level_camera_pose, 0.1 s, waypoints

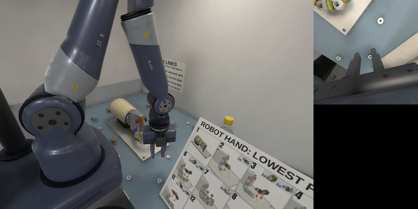R 16 410 391, 0 100 0, 99 0 16, 27. Base. Camera 500, 1 46 89, 100 -3 0
R504602348500600500599500516027 B500500500

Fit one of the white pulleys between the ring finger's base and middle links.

R506609336501600500583499556027
